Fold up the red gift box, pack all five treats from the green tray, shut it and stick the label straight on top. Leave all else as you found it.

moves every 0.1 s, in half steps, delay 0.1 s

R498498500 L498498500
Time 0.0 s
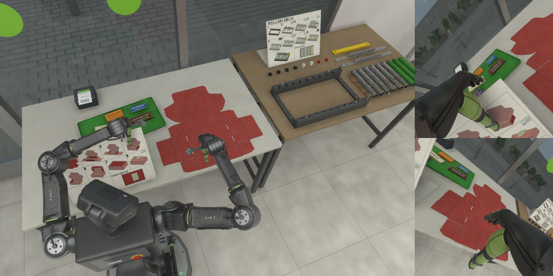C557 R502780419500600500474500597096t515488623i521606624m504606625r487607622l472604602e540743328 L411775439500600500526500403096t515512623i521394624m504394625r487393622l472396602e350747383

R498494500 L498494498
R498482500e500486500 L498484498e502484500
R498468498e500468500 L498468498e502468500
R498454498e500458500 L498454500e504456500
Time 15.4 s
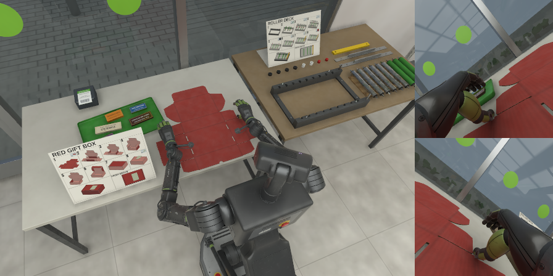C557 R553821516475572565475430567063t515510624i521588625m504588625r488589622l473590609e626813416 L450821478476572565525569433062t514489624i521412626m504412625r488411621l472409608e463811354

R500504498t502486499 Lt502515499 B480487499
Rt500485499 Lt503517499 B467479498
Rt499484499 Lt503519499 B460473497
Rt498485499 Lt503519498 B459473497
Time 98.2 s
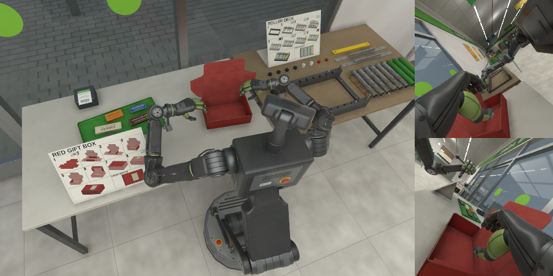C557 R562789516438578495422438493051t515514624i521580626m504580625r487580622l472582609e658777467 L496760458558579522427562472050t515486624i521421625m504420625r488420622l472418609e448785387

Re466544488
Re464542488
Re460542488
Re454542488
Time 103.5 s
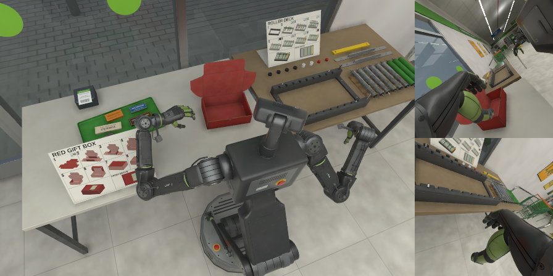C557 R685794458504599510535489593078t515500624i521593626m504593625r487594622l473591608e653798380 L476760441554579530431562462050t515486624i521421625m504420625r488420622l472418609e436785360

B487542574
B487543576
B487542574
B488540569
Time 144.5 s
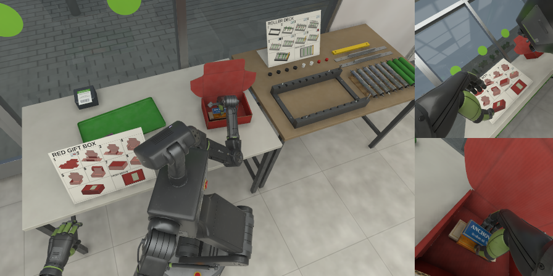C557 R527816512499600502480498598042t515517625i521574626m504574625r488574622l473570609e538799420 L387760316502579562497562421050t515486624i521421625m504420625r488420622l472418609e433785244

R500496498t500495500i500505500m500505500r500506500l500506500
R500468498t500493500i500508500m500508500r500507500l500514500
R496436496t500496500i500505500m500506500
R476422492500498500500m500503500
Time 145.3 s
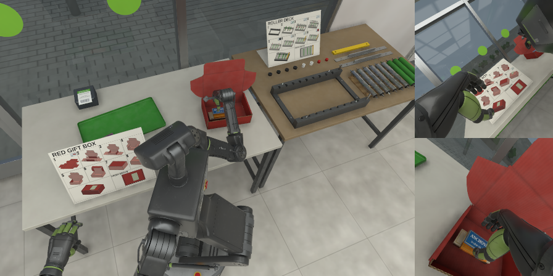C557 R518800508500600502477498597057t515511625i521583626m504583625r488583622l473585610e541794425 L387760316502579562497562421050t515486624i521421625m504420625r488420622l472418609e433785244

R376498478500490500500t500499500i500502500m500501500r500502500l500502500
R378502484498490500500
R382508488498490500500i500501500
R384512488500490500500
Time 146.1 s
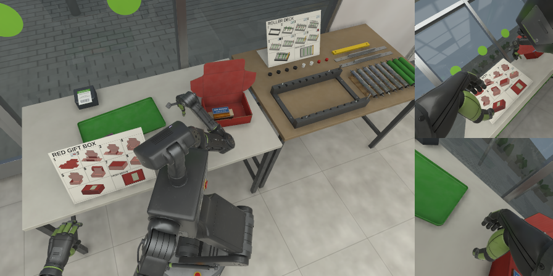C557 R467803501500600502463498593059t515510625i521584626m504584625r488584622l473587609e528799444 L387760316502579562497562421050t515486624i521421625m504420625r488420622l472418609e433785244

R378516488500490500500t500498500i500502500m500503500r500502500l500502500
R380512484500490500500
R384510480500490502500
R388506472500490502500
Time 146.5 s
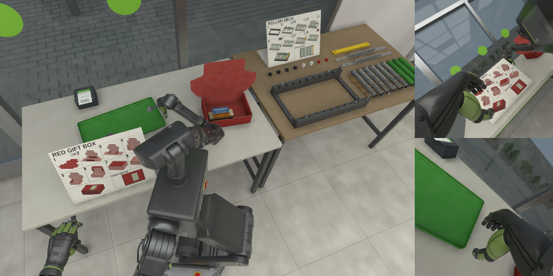C557 R441807499500600502456498590062t515509625i521585626m504586625r488586622l473589609e514799457 L387760316502579562497562421050t515486624i521421625m504420625r488420622l472418609e433785244

R390502464500492502500
R390500458500492502500
R390498452500492500500
R388500448500494500500
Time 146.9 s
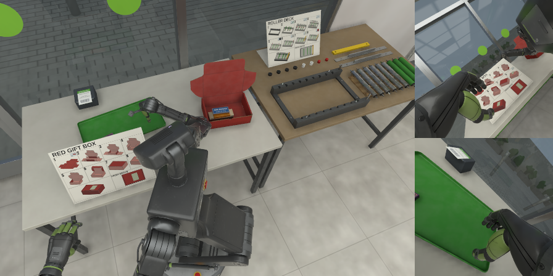C557 R414808491500600502450498587063t515508625i521586626m504586625r488586622l473589609e491796468 L387760316502579562497562421050t515486624i521421625m504420625r488420622l472418609e433785244

R386502448500494502500
R388504444498494502500
R390502442498492502500t500498500i500502500m500501500r500502500l500501500
R390498442500492502500
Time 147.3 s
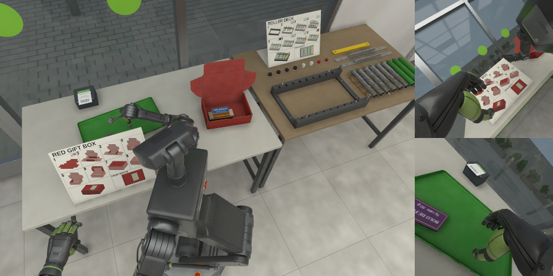C557 R393808481500600502447498585063t515508625i521586626m504586625r488586622l473589609e473796468 L387760316502579562497562421050t515486624i521421625m504420625r488420622l472418609e433785244

R388494444500494502500
R390494446498494502500
R400496450500492502500
R438498466
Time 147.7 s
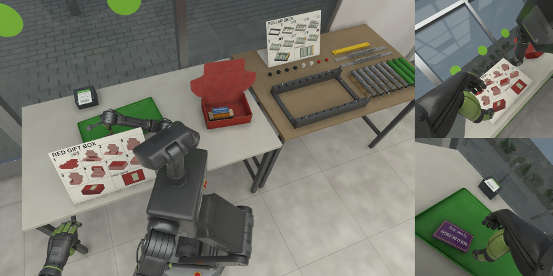C557 R368808470500600502443498582066t515507625i521588626m504587625r488588622l473589609e450795460 L386760316502579562498562421050t515486624i521421625m504420625r488420622l472418609e433785244

hold
hold
R504498502
R502506500498500500500
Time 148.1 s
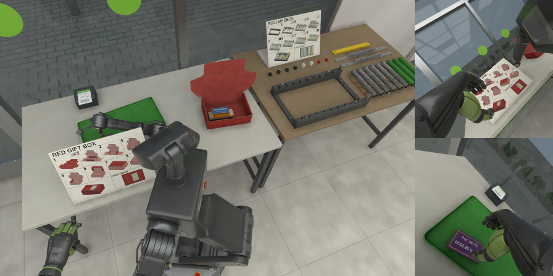C557 R360808465499600502441498581066t515506625i521588626m504587625r488588622l473589609e443794456 L387760316502579562497562421050t515486624i521421625m504420625r488420622l472418609e433785244

R504536490
R508568480
R510568484
R508552492e522518498
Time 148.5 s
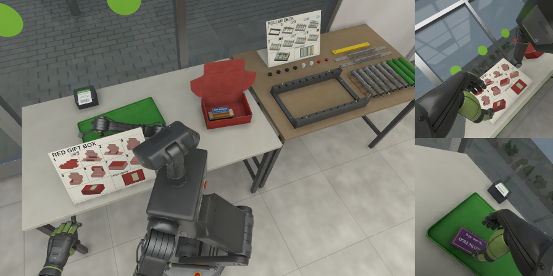C557 R361815463499600502441498581066t515506625i521588626m504587625r488588622l473589609e446797454 L386760316502579562498562421050t515486624i521421625m504420625r488420622l472418609e433785244

R506542498
R504538502t500504500i500495500m500495500r500495500l499497500
Ri500491500l499492500
Rt500510500i500489500m500490500r500490500l500491500
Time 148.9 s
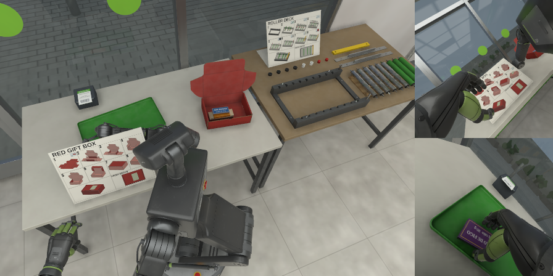C557 R362826463499600502442498581062t515508625i521585626m504585625r488585622l473586610e450800453 L386760316502579562498562421050t515486624i521421625m504420625r488420622l472418609e433785244

Rt500511500i500488500m500488500r500488500
Rt500510500i500489500m500488500r500488500l500493499
R504498500t500503499i500498499m500501499r500499500l500497499
Rt500512499i500497499m501502499r500499500
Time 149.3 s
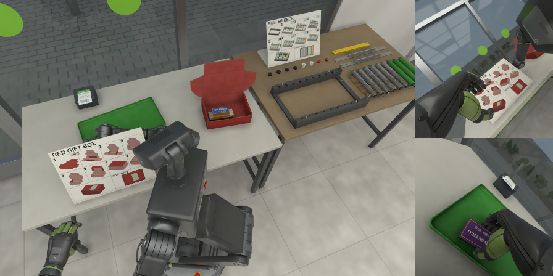C557 R362826463499600502442498581051t515510625i521576626m503576626r487576622l473577610e450800453 L386760316502579562498562421050t515486624i521421625m504420625r488420622l472418609e433785244

R504498500t500520497i499495498m501501498r500499499
R502496500i499492499m500498500r500498499
Rt500519497i500489498m500494499l500498500
R502492500i500488498
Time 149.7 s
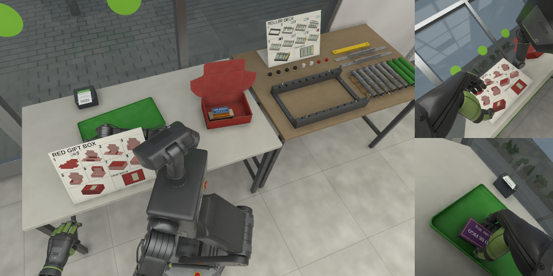C557 R362826462499600502441498581050t516513624i521578625m504579625r487578622l473576609e450801453 L386760316502579562498562421050t515486624i521421625m504420625r488420622l472418609e433785244

R500474498r501498500
R498448500
R494422512m500495499
R494410522
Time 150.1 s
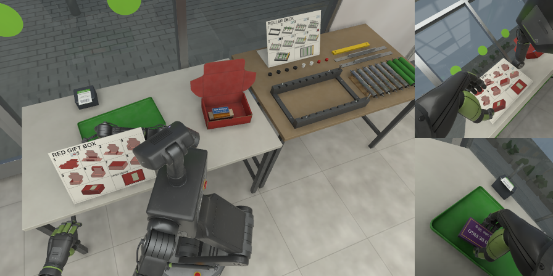C557 R362821462499600502441498581050t516513624i521578625m504578625r488578622l473574609e448799454 L386760316502579562498562421050t515486624i521421625m504420625r488420622l472418609e433785244

R496438518
hold
hold
R502498500
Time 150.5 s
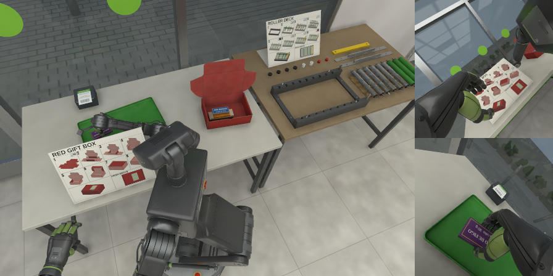C557 R361809465499600501441498581050t516513624i521578625m504578625r488578622l473574609e444794456 L386760316502579562498562421050t515486624i521421625m504420625r488420622l472418609e433785244

hold
hold
R504496500
Rt499518497
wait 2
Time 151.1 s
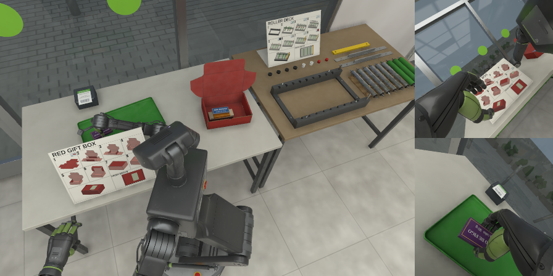C557 R361809465499600502441498581050t515513624i521577625m504578625r488578622l473574609e444795456 L386760316502579562498562421050t515486624i521421625m504420625r488420622l472418609e433785244

R552496522500502500500
R602496544500506500500
R626498558500506500500e612510554
R624500562500506500500e616500550
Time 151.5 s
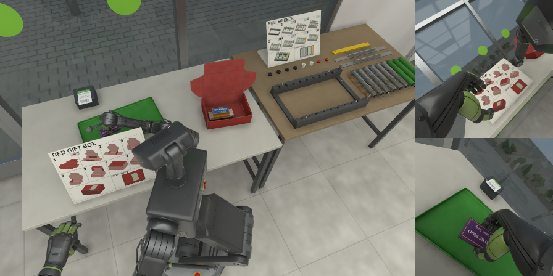C557 R374809471499600502444498583050t515513624i521577625m504578625r488578622l473574609e453796460 L386760316502579562498562422050t515486624i521421625m504420625r488420622l472418609e433785244

R620498562500506500500
R618496560500506500500
R618496558500506498500
R620496558500508498500
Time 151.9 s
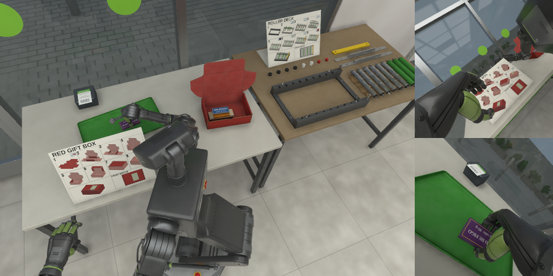C557 R400809484498600502447498585050t515513624i521577625m504578625r488578622l473574609e478796469 L386760316502579562498562421050t515486624i521421625m504420625r488420622l472418609e433785244

R620494558500508498500
R622492554500506498500
R624488542500508500500
R626486528500510500500
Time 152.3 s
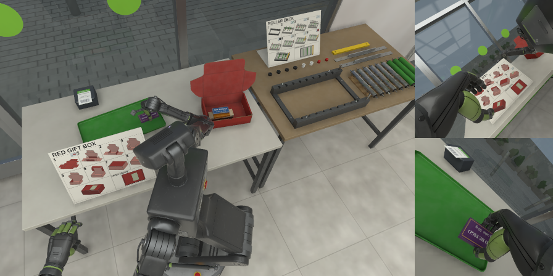C557 R425808496499600501452498587050t515513624i521577625m504578625r488578622l473574609e502795467 L387760316502579562497562421050t515486624i521421625m504420625r488420622l472418609e433785244

R626486516500510498500
R628484510500510498500
R630482510500512498500
R632480510500512498500t501519498i500489499r500497499
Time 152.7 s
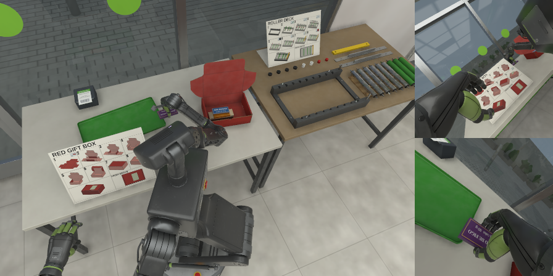C557 R453805499498600502458498591050t515513624i521577625m504578625r488578622l473574609e520798453 L387760316502579562497562421050t515486624i521421625m504420625r488420622l472418609e433785244

R630482510500512498500
R626482510500510498500
R624484510500510498500e550486440
R624486512500510498500
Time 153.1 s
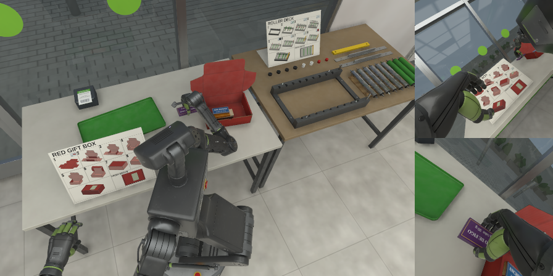C557 R481801501499600502466498594050t515513624i521577626m504578625r488578621l473574609e532799438 L387760316502579562497562421050t515486624i521421625m504420625r488420622l472418609e433785244

R626490522500512498500
R628494534500512500500
R630494540500512500500
R624498542500510498500
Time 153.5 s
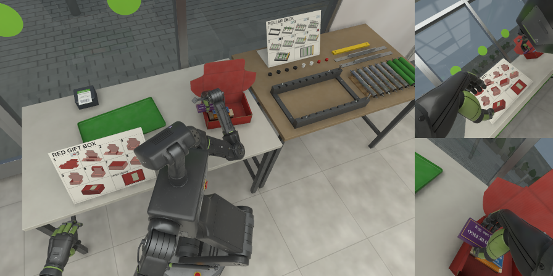C557 R508799507499600502474498596050t515513624i521577626m504578625r488578621l473574609e540795428 L387760316502579562497562421050t515486624i521421625m504420625r488420622l472418609e433785244

R596528532500508498500
R562558520500506498500
R530562508
R506548502t501514499i500492499m500496500r500499500
